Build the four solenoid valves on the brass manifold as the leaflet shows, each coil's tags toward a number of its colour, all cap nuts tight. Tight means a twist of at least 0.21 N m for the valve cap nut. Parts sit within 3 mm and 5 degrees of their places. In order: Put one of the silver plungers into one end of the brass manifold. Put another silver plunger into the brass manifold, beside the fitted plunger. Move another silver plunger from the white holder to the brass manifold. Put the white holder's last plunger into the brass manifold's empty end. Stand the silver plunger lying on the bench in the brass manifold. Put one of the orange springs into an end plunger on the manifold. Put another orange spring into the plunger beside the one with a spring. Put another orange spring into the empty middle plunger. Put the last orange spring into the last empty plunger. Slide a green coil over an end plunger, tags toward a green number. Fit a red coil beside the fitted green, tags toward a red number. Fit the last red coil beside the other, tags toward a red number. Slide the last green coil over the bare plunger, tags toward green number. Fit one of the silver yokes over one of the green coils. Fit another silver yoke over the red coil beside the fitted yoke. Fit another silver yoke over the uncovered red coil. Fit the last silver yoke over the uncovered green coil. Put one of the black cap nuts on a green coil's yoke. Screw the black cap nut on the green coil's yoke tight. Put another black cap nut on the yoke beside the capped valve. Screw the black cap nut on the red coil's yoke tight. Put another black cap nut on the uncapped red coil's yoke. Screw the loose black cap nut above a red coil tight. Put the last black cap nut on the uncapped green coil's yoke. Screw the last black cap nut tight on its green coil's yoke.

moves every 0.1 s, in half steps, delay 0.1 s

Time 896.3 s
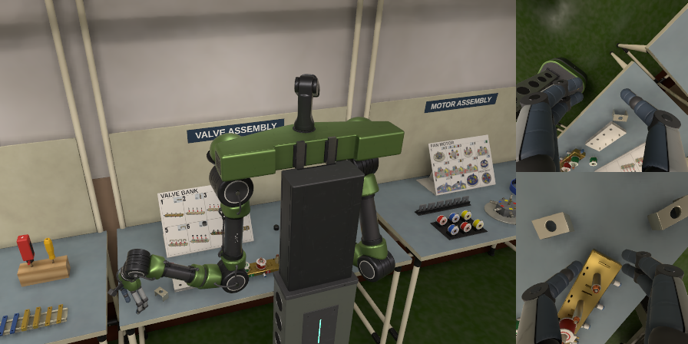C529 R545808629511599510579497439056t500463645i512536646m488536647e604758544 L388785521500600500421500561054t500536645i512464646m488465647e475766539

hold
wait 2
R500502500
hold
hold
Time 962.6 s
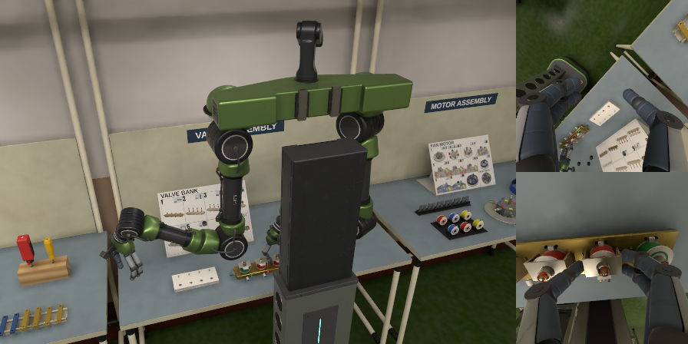C529 R518813617505600498595496532051t500467645i512534647m488534647e589728566 L388746522500600500421500561060t500539645i512462646m488462647e475728539

Rt500495501i500504500
Rt500494501i500502500m500502500
Rt500494501
Rt500494501
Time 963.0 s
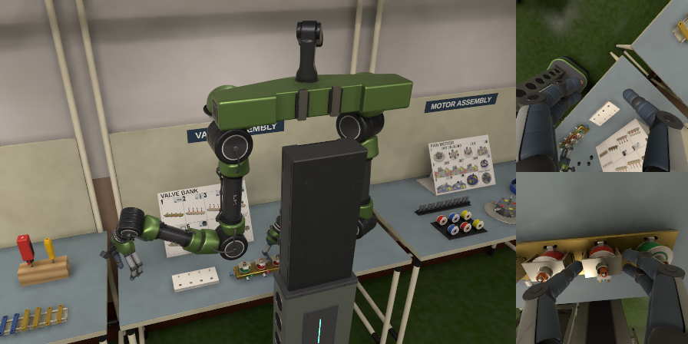C529 R518813617505600498595496532057t500464645i512538647m488538647e589728566 L388746522500600500421500561060t500539645i512462646m488462647e475728539

R500496497t500493501
R500488497t500493500
R498476499
R498464499t500494500
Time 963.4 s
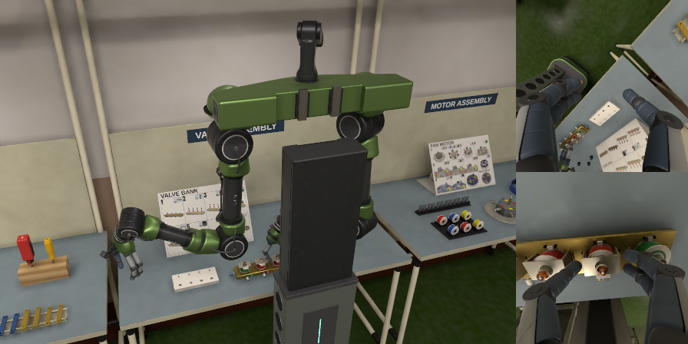C529 R518812617505600498595496532060t500461646i512538647m488539647e590728566 L388746522500600500421500561060t500539645i512462646m488462647e475728539

R512458501500504500500t500495500
R539456501499508502500
R576464507494516501500t500502500
R612476516490524500500t500504500
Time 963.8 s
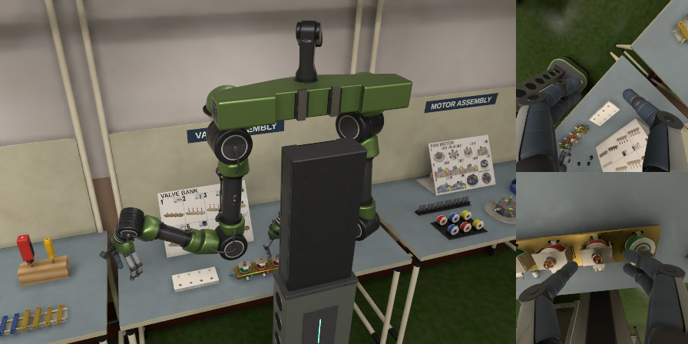C529 R522804618504600498596497529065t500456646i512538647m488538647e592727563 L388746522500600500421500561060t500539645i512462646m488462647e475728539

R635490520488532499500t500504500
R649498518488538499500
R650502517487540501500
R651504519483538500500
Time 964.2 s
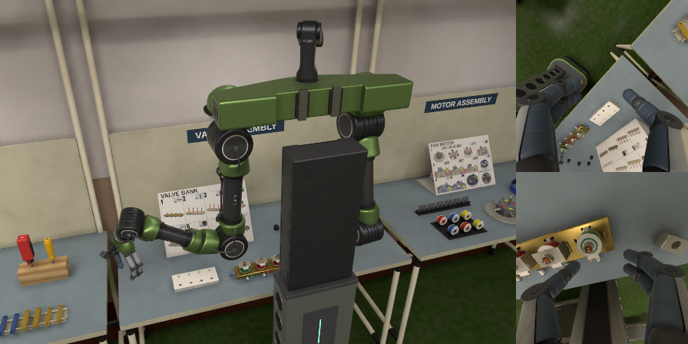C529 R549802621501599488600500507062t500460646i512538647m488538647e590725549 L388746522500600500421500561060t500539645i512462646m488462647e475728539

R647510521483536500500
R645518517487536498500
R623532510492532497500
R586546503496524499500
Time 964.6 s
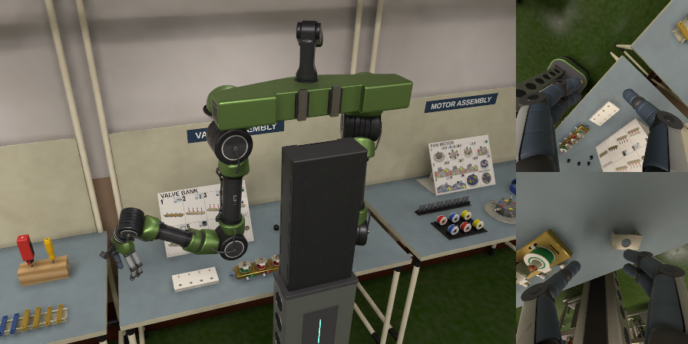C529 R570804624497598481599501487061t500460646i512538647m488538647e580725550 L388746522500600500421500561060t500539645i512462646m488462647e475728539

R548546498497514500500
R521532498
hold
hold
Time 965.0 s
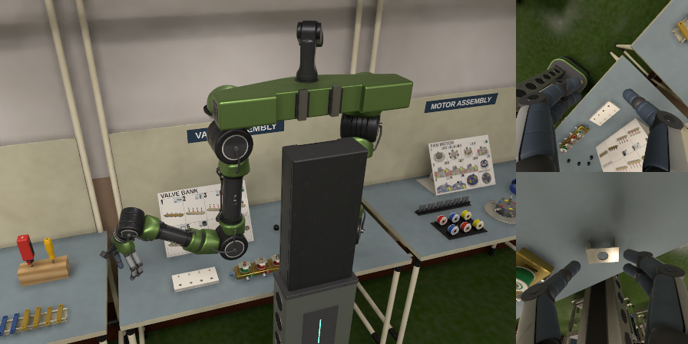C529 R579811624494598479598501479061t500460646i512538647m488538647e576726554 L388746522500600500421500561060t500539645i512462646m488462647e475728539

R501502498
hold
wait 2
R501512498500504500500
R501524498
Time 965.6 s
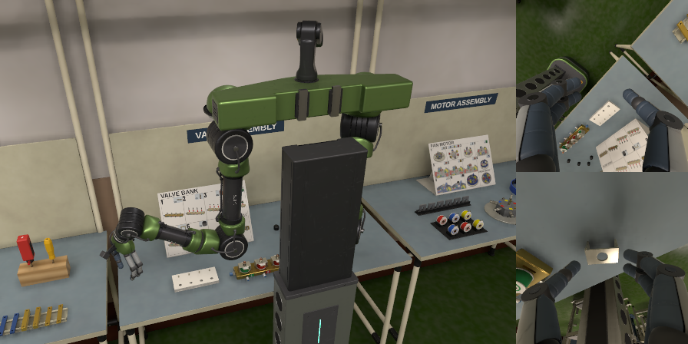C529 R579812624495598480598501479061t500460646i512538647m488538647e576726554 L388746522500600500421500561060t500539645i512462646m488462647e475728539

R503528500500504500500
R503526500
R503520500
R501514498
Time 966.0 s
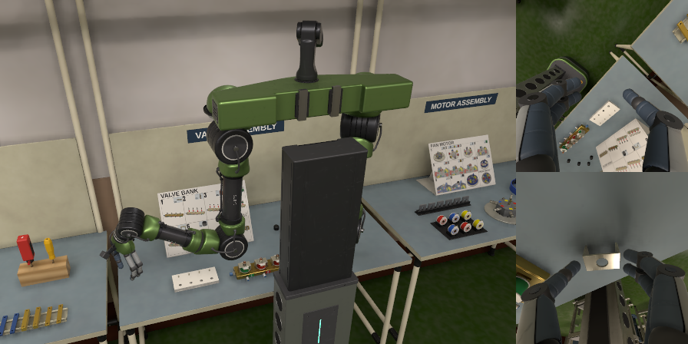C529 R579816624495598480597501477061t500460646i512538647m488538647e577726556 L388746522500600500421500561060t500539645i512462646m488462647e475728539

R501508498
hold
hold
hold
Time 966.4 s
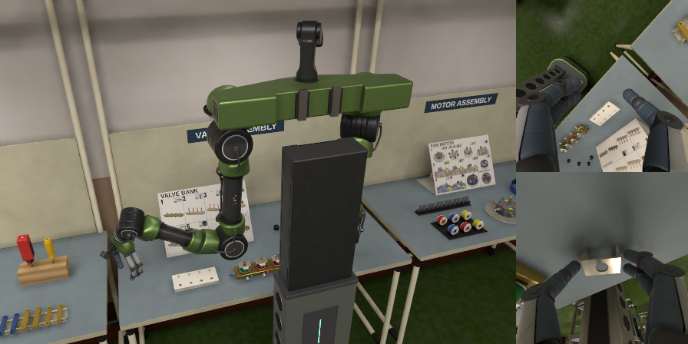C529 R579818623495598480597500477061t500460646i512538647m488538647e577726556 L388746522500600500421500561060t500539645i512462646m488462647e475728539

Rt500505500i500495500m500495500
hold
Rt500505500i500495500m500495500
Rt500505500i500495500m500494500
Rt500505500i500495500m500494500
Rt500501500i500495500m500499500
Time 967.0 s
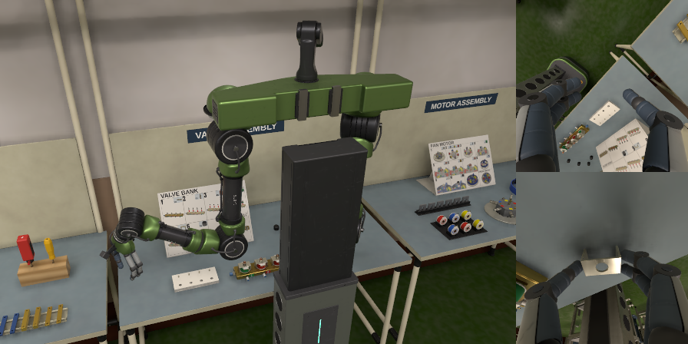C529 R579818623495598480597500477050t500466646i512533647m488533647e577726556 L388746522500600500421500561060t500539645i512462646m488462647e475728539

Rt500506499i500496499m500495499
Rt500517496i500489498m500488497
Rt500526491i500482495m500480494
Rt500527491i500480494m500479494
Ri500478494m500477494
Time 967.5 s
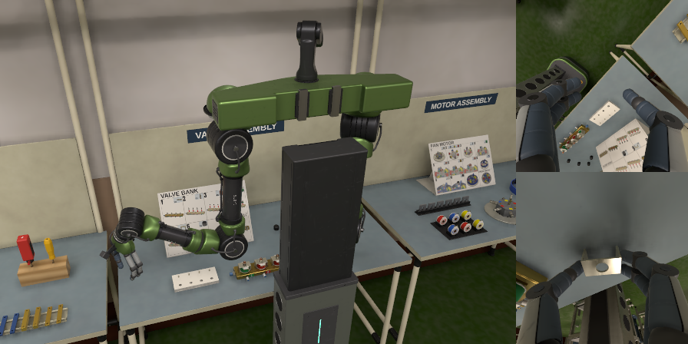C529 R579818623495598480597500477046t500468645i512532647m488532647e577726556 L388746522500600500421500561060t500539645i512462646m488462647e475728539

hold
R503494500
R503484500
R496464499
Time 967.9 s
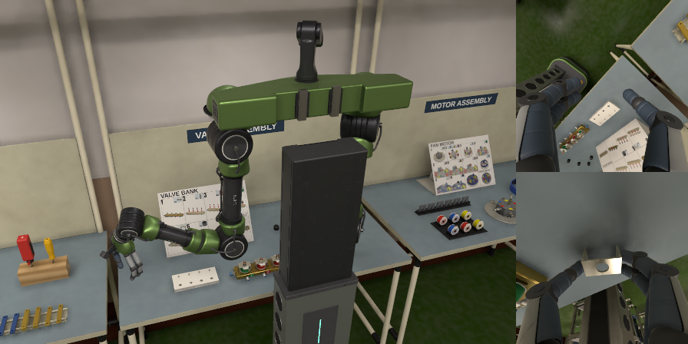C529 R579818623495598480597501477046t500469645i512532647m488532647e577726556 L388746522500600500421500561060t500539645i512462646m488462647e475728539

R484438501500498497500
R458422500498498499500
R423418501496496499500
R396432497502486501500
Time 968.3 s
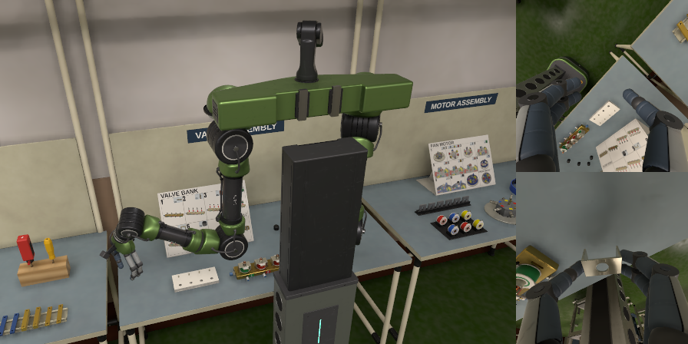C529 R575807624496598479597499478046t500469645i512532647m488532647e577726552 L388746522500600500421500561060t500539645i512462646m488462647e475728539

R383456488513468502500
R380476478527450504500
R380486471533438506500
R390494475533438506500
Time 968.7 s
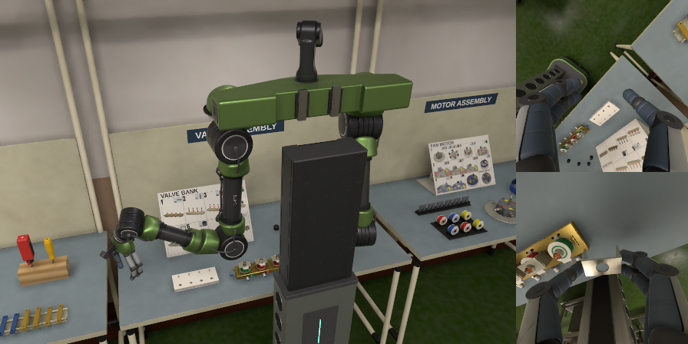C529 R554799622500599488600500499046t500469645i512532647m488532647e585724546 L388746522500600500421500561060t500539645i512462646m488462647e475728539

R406508487527446504500
R434518497518460503500
R464516502
R488510503
